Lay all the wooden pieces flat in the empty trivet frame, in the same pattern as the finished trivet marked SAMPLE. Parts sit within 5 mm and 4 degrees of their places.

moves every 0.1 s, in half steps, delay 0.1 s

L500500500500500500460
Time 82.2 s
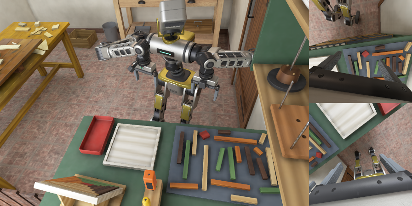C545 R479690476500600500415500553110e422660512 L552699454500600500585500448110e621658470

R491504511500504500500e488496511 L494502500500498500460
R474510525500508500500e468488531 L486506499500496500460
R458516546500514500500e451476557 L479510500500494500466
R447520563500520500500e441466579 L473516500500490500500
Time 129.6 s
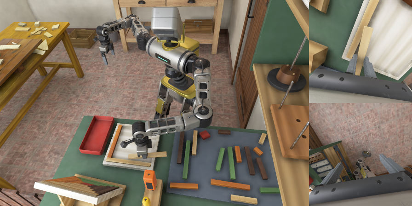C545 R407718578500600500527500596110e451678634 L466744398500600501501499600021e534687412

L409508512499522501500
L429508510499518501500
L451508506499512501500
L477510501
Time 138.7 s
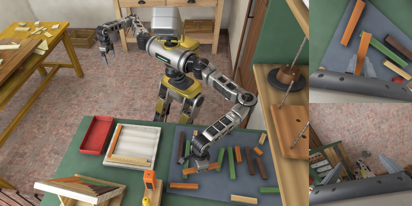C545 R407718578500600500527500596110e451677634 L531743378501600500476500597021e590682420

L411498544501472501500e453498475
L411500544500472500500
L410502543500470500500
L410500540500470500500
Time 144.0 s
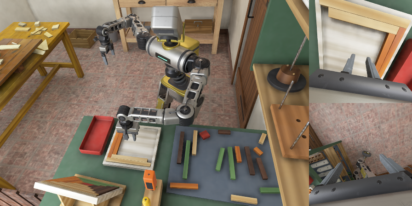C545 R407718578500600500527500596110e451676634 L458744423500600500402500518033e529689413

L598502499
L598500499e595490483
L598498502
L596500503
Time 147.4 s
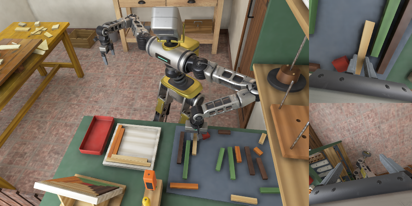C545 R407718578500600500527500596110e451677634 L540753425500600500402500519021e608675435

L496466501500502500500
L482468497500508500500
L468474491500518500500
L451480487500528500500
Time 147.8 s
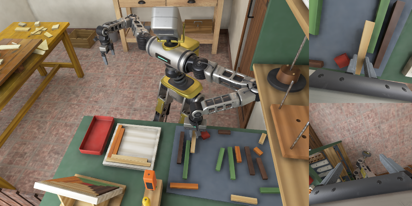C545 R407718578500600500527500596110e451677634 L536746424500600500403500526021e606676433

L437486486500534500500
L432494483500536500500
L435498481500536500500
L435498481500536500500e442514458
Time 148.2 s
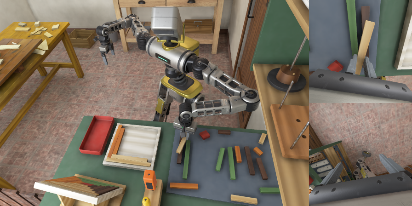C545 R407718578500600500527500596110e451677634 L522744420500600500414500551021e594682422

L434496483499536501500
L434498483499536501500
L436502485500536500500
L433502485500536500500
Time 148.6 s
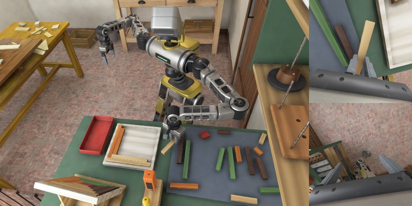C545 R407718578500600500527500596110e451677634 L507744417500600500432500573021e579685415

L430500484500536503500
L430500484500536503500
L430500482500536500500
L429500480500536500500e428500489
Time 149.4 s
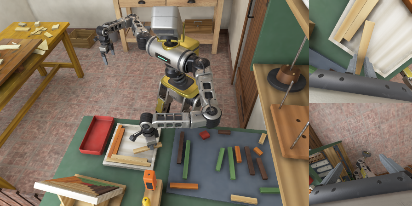C545 R407718578500600500527500596110e451677634 L476744409500600500481500598021e548687410

L433500485500538500500
L433504482500538500500
L436506482499534501500
L451508487500528503500
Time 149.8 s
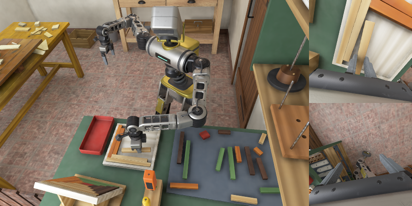C545 R407718578500600500527500596110e451677634 L461744405500600500509500600021e533687412

L466508492500520503500
L485510495
L497512500500502500500
hold
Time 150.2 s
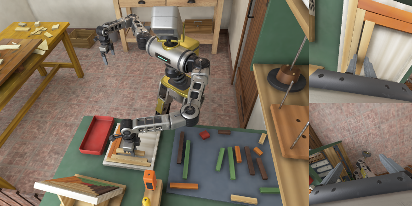C545 R407718578500600500527500596110e451677634 L457747404499600501519499598021e529688413

L501502499
hold
hold
L499506499
L499512499499500499500
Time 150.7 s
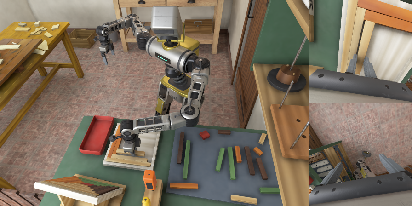C545 R407718578500600500527500596110e451677634 L457747404499600501519499598021e529689413

L499516499
L499516499
L497514497
L493508495
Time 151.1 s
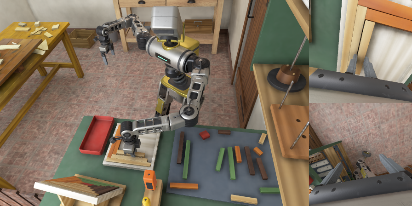C545 R407718578500600500527500596110e451677634 L457750404500600500519500598021e528690414

L492502494
L493500495
L495500494
hold
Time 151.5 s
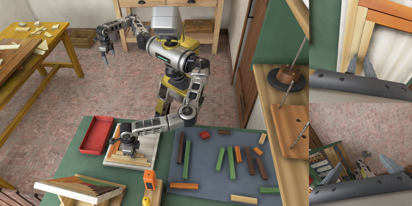C545 R407718579500600500527500596110e451677634 L456751403500600501519499598021e526690415

hold
L498500494499500501500
L498500494499500501514
L498500494499500501509
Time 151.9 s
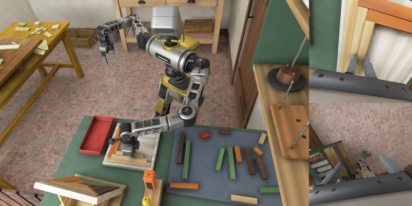C545 R407718579500600500527500596110e451677634 L455751403500600501519499598035e526690415

hold
hold
hold
hold
L501494501
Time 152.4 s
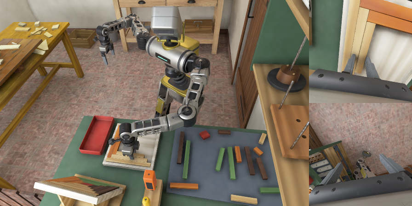C545 R407718578500600500527500596110e451677634 L455751402500600500519500598030e526690415

L501486501
L500476500
L504474499500500500504
L523480496
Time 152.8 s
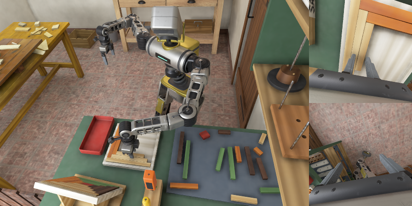C545 R407718578500600500527500596110e451677634 L456747403500600500519500598034e527688414

L546488491500498500500
L569494484
L586496480500496500500
L592496474
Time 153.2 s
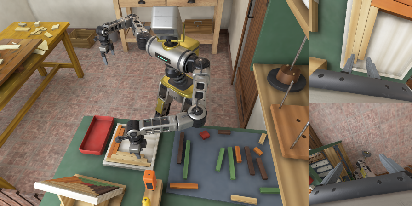C545 R407718578500600500527500596110e451677634 L470745399499600500517500599034e542687410

L591498473501496499500
L587498471
L587498468501498499500
L587498463500496500500
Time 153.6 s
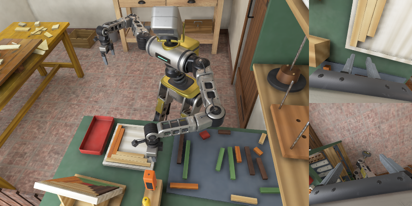C545 R407718578500600500527500596110e451677634 L490744393500600500515500599034e560686410

L587498460500496500500
L585500457501496499500
L584502453
L576502441499496499500
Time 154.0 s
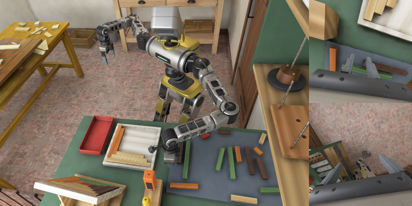C545 R407718578500600500527500596110e451677634 L509744383500600501512499599034e575684413

L565502429
L550510418500496500500
L535516413
L518518430499498499500
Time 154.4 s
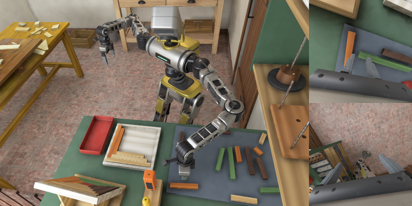C545 R407718578500600500527500596110e451677634 L521746365500600501509499600034e575685413

L504520453499498499500
L499526477
L499532493
L499526499
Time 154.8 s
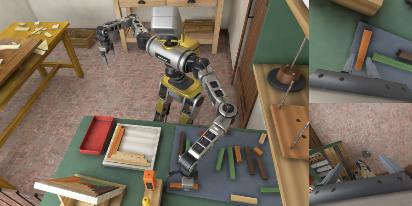C545 R407718578500600500527500596110e451677634 L522752359500600501508499600034e570687412

L499518501
L499508501
hold
hold
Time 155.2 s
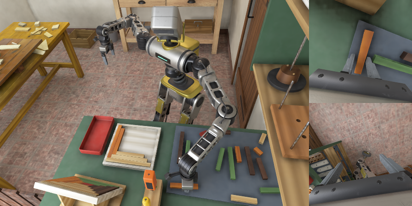C545 R407718578500600500527500596110e451677634 L521754359500600500508500600034e569688412

L500500500
hold
L501500504
L499500508500500500478
L500500506
hold
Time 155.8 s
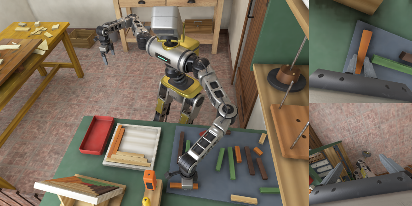C545 R407718578500600500527500596110e451677634 L521754360500600500508500600021e570688412

hold
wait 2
L499494501e501490499
L499486501
L497474500
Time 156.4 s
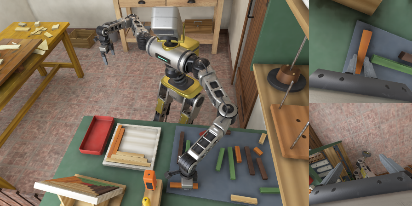C545 R407718578500600500527500596110e451677634 L521753360500600500508500600021e570687412

L500468503500498500500
L503468521500492500500
L502472544500484500500
L492476569500476500500
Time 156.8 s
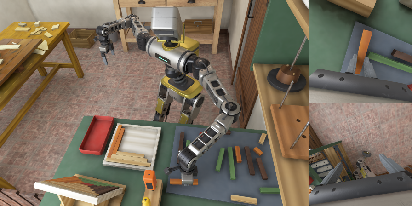C545 R407718578500600500527500596110e451677634 L521746365500600499502501600021e575684413

L482482585501468501500
L469492589501466501500
L460498584503466500500
L450502579501466499500
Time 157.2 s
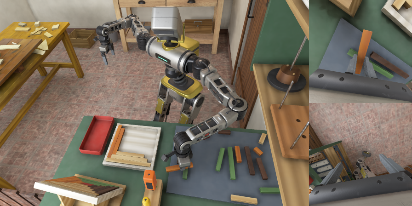C545 R407718578500600500527500596110e451677634 L515743384500600500477500597021e580683415

L443504575501464499500
L436502567500464500500
L431500561501466501500
L426500558501466501500e440504484
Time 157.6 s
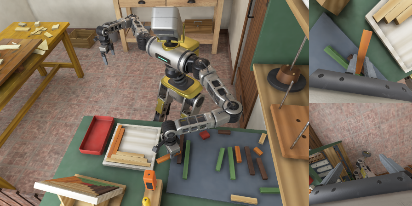C545 R407718578500600500527500596110e451677634 L501744399500600500452500588021e572685412

L423500555500466500500
L422500551500466500500
L421502546500464500500
L417502545500464500500
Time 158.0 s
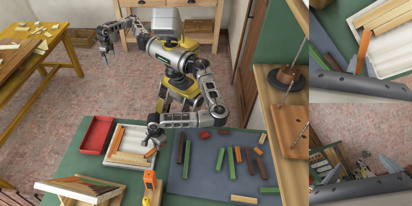C545 R407718578500600500527500596110e451678634 L484744411500600500430500572021e556687410

L414500544500466500500
L417498542500466500500
L418498538500466503500
L416498535500466503500
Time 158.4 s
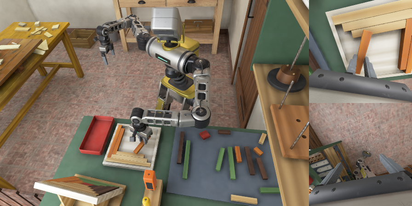C545 R407718578500600500527500596110e451678634 L465744420500600500414500551021e536689411

L414500533500466500500
L414502533500466500500
L419504529499468501500
L434504522499474501500
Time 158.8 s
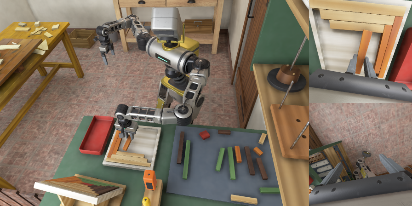C545 R407718578500600500527500596110e451678634 L446744427501600500404501527021e517690418

L452504516500482500500
L475508508
L493512504500498503500
hold
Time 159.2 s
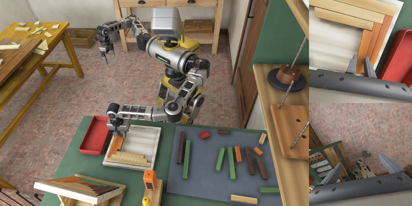C545 R407718578500600500527500596110e451678634 L439746430500600500402500519021e511691422

L501502499500500500500
hold
hold
L500508500
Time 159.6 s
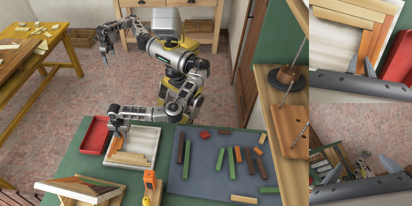C545 R407718578500600500527500596110e451678634 L440747430500600500402500519021e511691422

L501518501499498499500
L501522501
L499520501
L496512498
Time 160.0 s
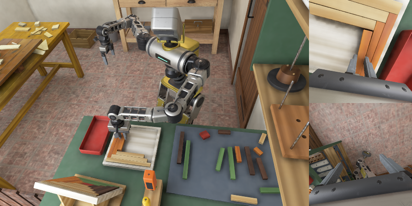C545 R407718578500600500527500596110e451678634 L440751430501600500402501518021e511693423

L495506494
L495502494
L495502494
hold
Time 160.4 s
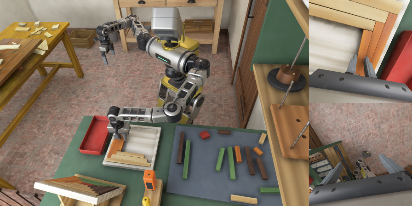C545 R407718578500600500527500596110e451678634 L439751429501600500402501518021e510693423

L497502497
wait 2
L496502498
L493502498
hold
L494502500500498503500
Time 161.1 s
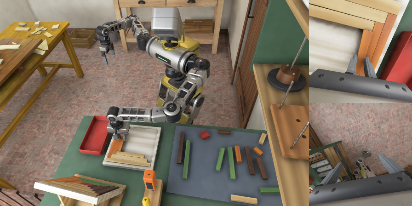C545 R407718578500600500527500596110e451678634 L438751429502600500402502518021e509693424

hold
hold
L494502500500498503514
L494502500500498503509
